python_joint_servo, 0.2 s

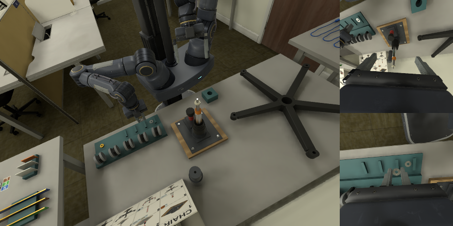R joints 119 70 104 140 -86 91 35, 191 -380 749, 0 0 -100, 20 98 0, 23. L joints -69 7 -3 116 -31 51 46, 281 -70 1014, 44 -29 -85, 55 83 0, 110. Torso joints 404. Base. Camera 737 -421 1426, -56 22 -80, 57 80 -18
right.servo_j([2.082, 1.223, 1.811, 2.452, -1.494, 1.589, 0.607])
right.gripper.move(0.023)
left.servo_j([-1.203, 0.128, -0.056, 2.025, -0.539, 0.884, 0.806])
left.gripper.move(0.110)
torso.move(0.404)
base.move(0.000, 0.000, 0.000)

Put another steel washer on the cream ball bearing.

right.servo_j([2.081, 1.125, 1.986, 2.412, -1.296, 1.630, 0.621])
right.gripper.move(0.021)
left.servo_j([-1.203, 0.128, -0.056, 2.026, -0.540, 0.882, 0.807])
left.gripper.move(0.109)
